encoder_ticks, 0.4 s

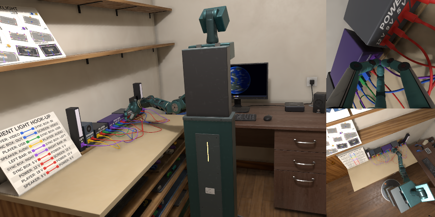R joints -68 49 49 -126 33 -54, 275 705 883, -4 63 -78, 5 -78 -63, 4, tips 0 -12 152, 8 5 151, -8 5 151. Torso joints 575. Base. Camera -1361 -313 1426, 89 39 -25, 38 -92 -9
1279,2610,2607,611,2419,1428,4,0,-12,152,8,5,151,-8,5,151,575,0,0,2048

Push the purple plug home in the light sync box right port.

1261,2611,2606,551,2382,1490,1,0,-10,152,-6,-4,141,7,-4,140,575,0,0,2048
